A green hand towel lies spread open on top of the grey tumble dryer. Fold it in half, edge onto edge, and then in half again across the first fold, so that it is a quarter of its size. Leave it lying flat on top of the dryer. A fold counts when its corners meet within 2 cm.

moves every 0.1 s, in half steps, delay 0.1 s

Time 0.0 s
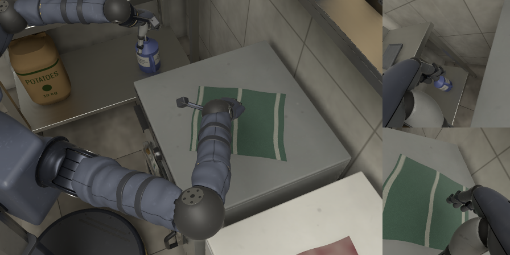C557 R521741414500600500538500592096t515488623i521606624m504606625r487607622l472604602e503667316 L462722485500600500462500407096t515512623i521394624m504394625r487393622l472396602e371681466

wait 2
Ri501500500r500489501l500498501
Ri502500500m501500500r500458494l502476507
Rm502500500r502436467l506446496
Rm502500500r503448447l507438468
Ri501500500r502475456l504461454
Rl502488462
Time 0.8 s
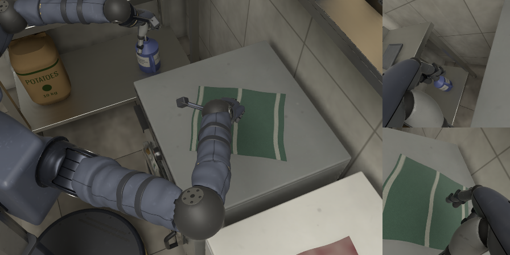C557 R521741414500600500538500592096t515488623i523606624m506606625r489543592l477551599e503667316 L462722485500600500462500407096t515512623i521394624m504394625r487393622l472396602e371681466

hold
Rt500501500i500499500m500499500r500501495l501500494
R498506515500498500500t500505501i500495501m500495500
R493516540500496500500l500500499
R492520549500496500500t500504501m501500500
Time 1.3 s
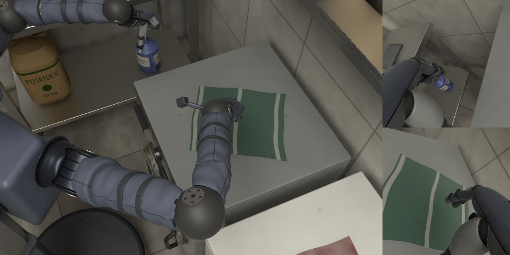C557 R521741416500600500538500593096t515489623i524603625m506605625r490540568l479539560e504668317 L462722485500600500462500407096t515512623i521394624m504394625r487393622l472396602e371681466

R494518543500496500500m500498500
R496514535500496500500m500498500
R494514531501496498500e522556522
R495514529501496498500e517546522
R496514530e513520526
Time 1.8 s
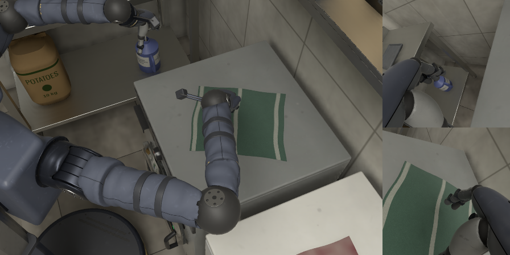C557 R519746427500600500534500594092t515493624i524601625m506601625r490540567l479539560e513684325 L462722485500600500462500407096t515512623i521394624m504394625r487393622l472396602e371681466

R497518537502496501500e507466548
R492524553502494501500e502422575
R488530565501492498500
R486538575501492498500
R487548585502492501500
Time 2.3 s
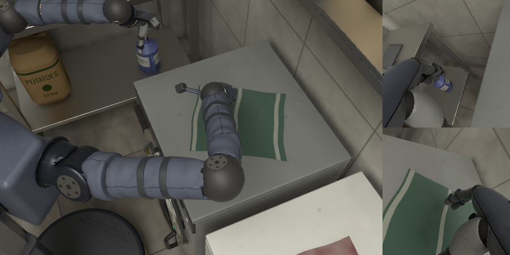C557 R517752439501600500529500596092t515493624i524601625m506600625r490540567l479539560e514675341 L462722485500600500462500407096t515512623i521394624m504394625r487393622l472396602e371681466

R486558587502490501500
R488566584502488501500
R490566568503490499500
R492566546503492499500
R498558524503494499500
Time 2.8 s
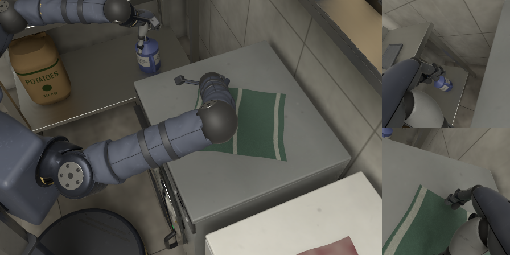C557 R514769461500600500520500598092t515493624i524601625m506600625r490540567l479539560e512674372 L462722485500600500462500407096t515512623i521394624m504394625r487393622l472396602e371681466

R502544508
R504534500e503524511
R503526499e496506514
R500516500e495498513
R499516497e498502508
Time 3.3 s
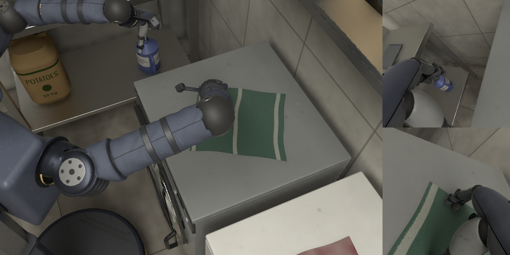C557 R513780464500600502518498598093t515492624i524601625m506599625r490540567l479539560e512680380 L462722485500600500462500407096t515512623i521394624m504394625r487393622l472396602e371681466

hold
hold
Rt502502501m502502501
R500512496
R498508496
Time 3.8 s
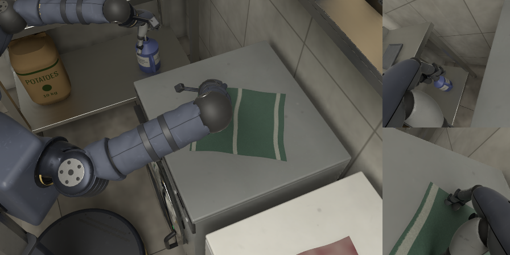C557 R513780465501600501518498598093t514492624i524600625m505600625r490540567l479539560e511679381 L462722485500600500462500407096t515512623i521394624m504394625r487393622l472396602e371681466

R489508496499496502500t503502500
R477508496499490502500t503501500
R455508494500484500500t504501500
R439508494500480500500t504500500
R431506495499478502500m502500500
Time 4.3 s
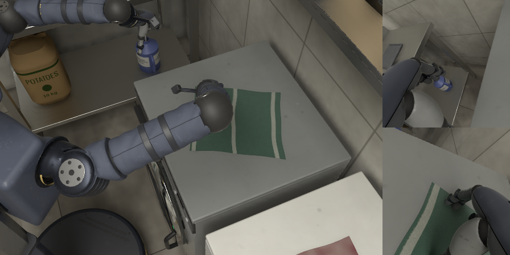C557 R508780464501600501511498599092t513494624i524600625m506601626r490540567l479539560e511679380 L462722485500600500462500407096t515512623i521394624m504394625r487393622l472396602e371681466

R429506495499478502500t505500501
R429508495499478502500
R432506493499478502500t505500501m501500500
R431506492499478502500
R430508494499476502500t506501500
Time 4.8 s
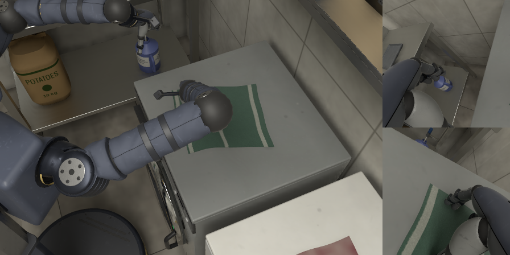C557 R490780463500600501491499600093t514493624i524600625m507600625r490540567l479539560e511679382 L462722485500600500462500407096t515512623i521394624m504394625r487393622l472396602e371681466

R430508494500476500500t502503501i500498500m500499500r500500499e489498523
R430508494500478500500t501508502i500495501m500496500r500500497l500500498
R430506494499478502500t500509502l501500497
R432506493499478502500t502507502r500500497e486496529
R447508495499482502500t503504501i500499500m500501500r500500497l501501497e484494528
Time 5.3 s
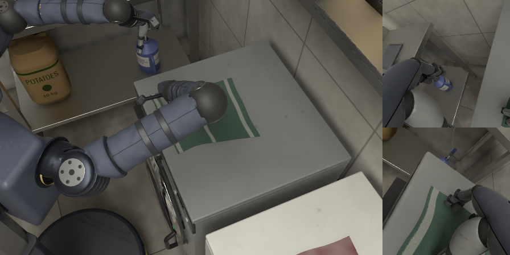C557 R472780462500600501471499596088t512494625i523597626m506596625r490540564l479539558e508677387 L462722485500600500462500407096t515512623i521394624m504394625r487393622l472396602e371681466

R465506496499488502500t504502500
R481496496t504501500i501501499r500501498l500501499 L499500502
R492482498t504504501i501499500m501500500r500501500l500500501
R504460498t502514502i500493501m500493501l500500501
R511444493500502500500t501527501i499486501m500487500r500501499l500500499
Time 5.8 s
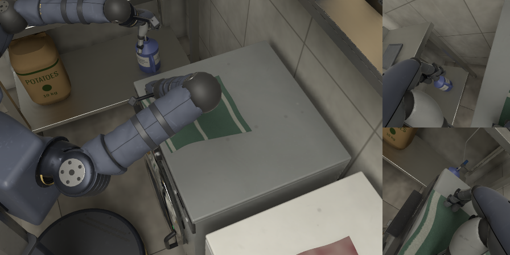C557 R464778461500600501462499592085t515497625i524596626m506597625r490541561l479540555e504674391 L462722485500600500462500407096t515512623i521394624m504394625r487393622l472396602e371681466

R520438486500512500500t500498499i500499500m500497500r500499504l500499504
R524444482500520500500t499497498i500496499m500495500
R517466487500514500500t499495498i501502499m500497500
hold
Rt500501500i500497500
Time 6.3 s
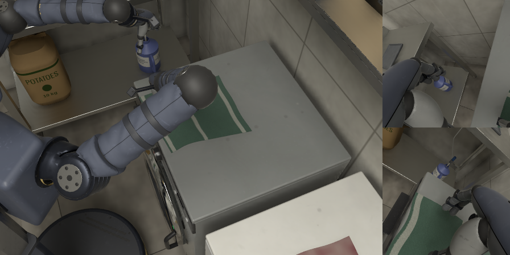C557 R468764458499600501471498596066t515506625i523587626m506586626r490540566l478539560e502661384 L462722485500600500462500407096t515512623i521394624m504394625r487393622l472396602e371681466

Rt501504500m500497500l501500499
R499500502t501516499i499491500m500491499r500501498l501500498
Rt500501500i500500499m500499500r500500501l501500500
R503498499500502500500i500501500m500503500r500500501
R513496498499504497500l500500501
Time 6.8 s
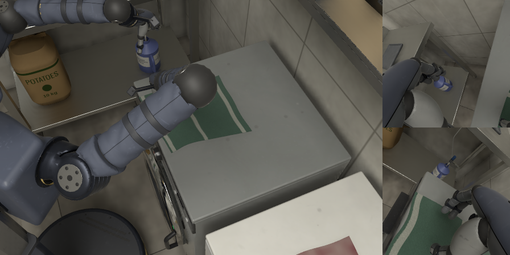C557 R468764458500600501471499596047t515518624i523581626m506579625r490541565l479539559e501660384 L462722485500600500462500407096t515512623i521394624m504394625r487393622l472396602e371681466

R531492495501508494500
R552488491503514490500
R574482485504520489500
R592478477504524486500
R605474466503528483500
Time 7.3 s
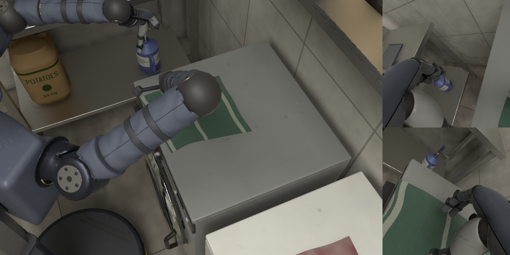C557 R480762456506600503482498598060t515510625i523585626m506584625r490540566l479539560e504659377 L462722485500600500462500407096t515512623i521394624m504394625r487393622l472396602e371681466

R612474454504534481500
R615476442503538483500
R613482429502542485500e520522405
R606488421501544487500e520536403
R591500414499544490500e518550402
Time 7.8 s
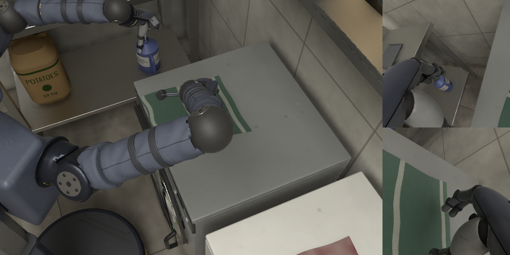C557 R511755443521598501514496599060t515510625i523585626m506584625r490540566l479539560e510661354 L462722485500600500462500407096t515512623i521394624m504394625r487393622l472396602e371681466

R574512413499544495500e515566411
R554524418497544498500e513580417
R535534428496542502500e510590432
R517540443499542506500e507598448
R500540461501542510500e505604468
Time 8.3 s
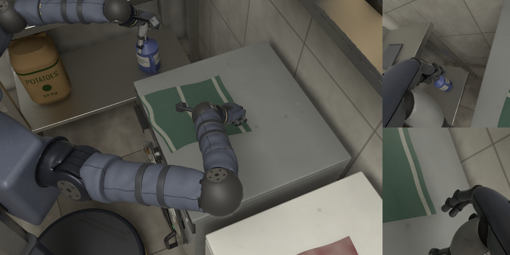C557 R529759420522597491553496585060t515510625i523585626m506584625r490540566l479539560e514681330 L462722485500600500462500407096t515512623i521394624m504394625r487393622l472396602e371681466

R490538478503542511500e506604482
R481534493505540512500e501606503
R474530508505540512500e502600517
R471520522507538508500e501592531
R467512532508534507500e500578544
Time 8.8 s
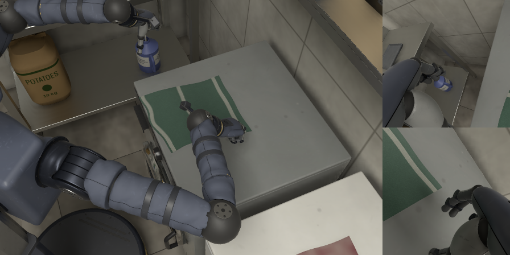C557 R526769415507599489581501558060t515510625i523585626m506584625r490540566l479539560e514708327 L462722485500600500462500407096t515512623i521394624m504394625r487393622l472396602e371681466

R463506536508530507500e499566550
R462498541507526504500e498556559
R463494539506522501500e496546558
R464490537506518501500e496536555
R466486534504516500500e498526552
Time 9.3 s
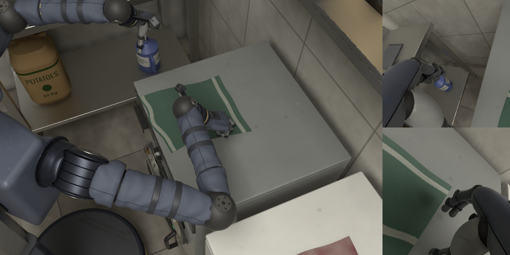C557 R516770426500600495594501534060t515510625i523585626m506584625r490540566l479539560e514725341 L462722485500600500462500407096t515512623i521394624m504394625r487393622l472396602e371681466

R471484530505512499500e496520546
R476486525504508498500e497514537
R483490518503506499500e496510530
R488492512503504499500e499504518
R494496506
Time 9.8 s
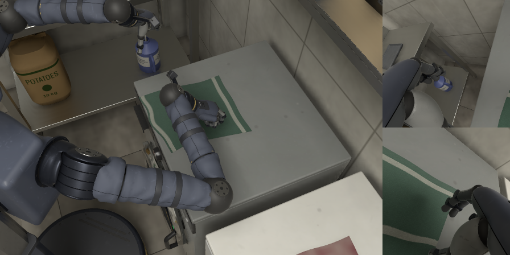C557 R509767433501600500597499524060t515510625i523585626m506584625r490540566l479539560e513730353 L462722485500600500462500407096t515512623i521394624m504394625r487393622l472396602e371681466

R496498502500502500500
hold
hold
hold
R501498498
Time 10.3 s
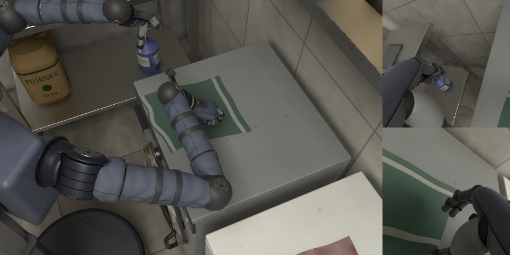C557 R508766434501600500598499522060t515510625i523585626m506584625r490540566l479539560e513730354 L462722485500600500462500407096t515512623i521394624m504394625r487393622l472396602e371681466

Li501500500r500505501
R500500500 Lm501500500r500528499l501515506
Li502500500m502500500r501560478l505546502
Lr502559452l507564478
Lr504536447l506548454
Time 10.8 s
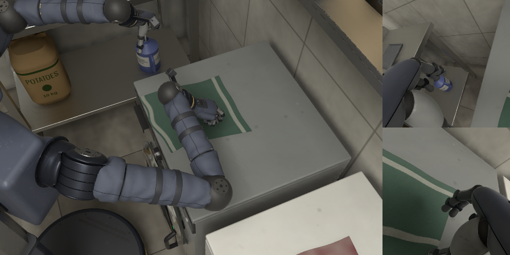C557 R508766434501600500598499522060t515510625i523585626m506584625r490540566l479539560e513730354 L462722485500600500462500407096t515512623i522395624m504394625r487411622l472404606e371681466

Ll503521458
Ll500500478
Lr500499497l500499493
R500504500 L502502501502506497500t500494501i501510501m500507500l501499497
R500514496500498500500 L511508504507520492500t500488501i501515501m500512500l501500498
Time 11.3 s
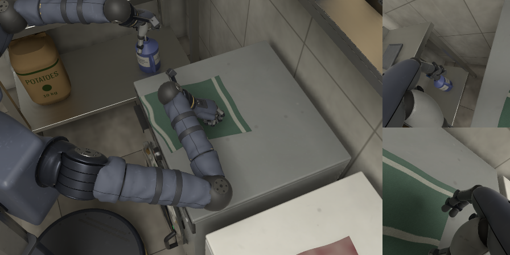C557 R508766434501600500598499522060t515510625i523585626m506584625r490540566l479539560e513730354 L462722485500600500462500407096t515512623i523394624m506394625r490460567l478461562e371681466

R500526496 L521514508514532487500t500488501i500514501m500512500
R501534498 L525516508516540484500t500487500i500511500m500512500
R500538500 L527518509517542482500t500489500i500505500m500511500
R498536499 L528518512518544481500t500494500i500504500m500505500
R500530500 L526518511517544480500t500496500i500502500m500505500
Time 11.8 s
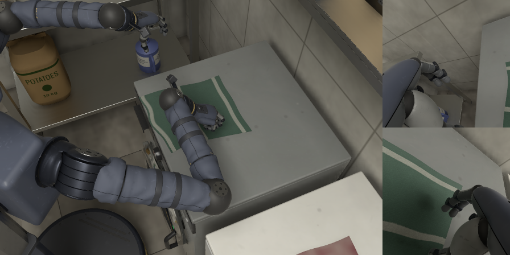C557 R508774433501600500597499523060t515510625i523585626m506584625r490540566l479539560e512732352 L468725487513599510438516424068t515495624i524413626m506411625r490459566l479461560e365686470

R500524500 L525518512517544480500t500494500i500503500m500502500r500500499l500500499
R500520500 L525518512517542482500t500499500i500501500r500501500
R500514500 L525518512516540484500
R500508500 L520514509513530486500t500502500
L510506506505516491500
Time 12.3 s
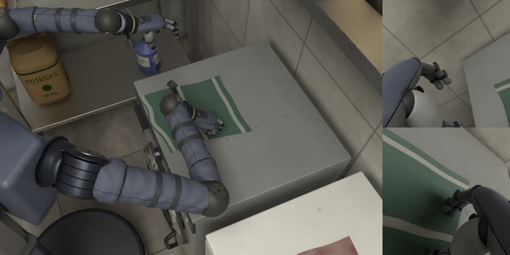C557 R508779434501600500597499523060t515509625i523585626m506584625r490540566l479539560e511734351 L476730491535592516417538458060t515490624i524416626m506415625r490460566l479461559e359695473

L503502502r500499500
Rt501500499
Rm501501500
hold
L501500498498500499500
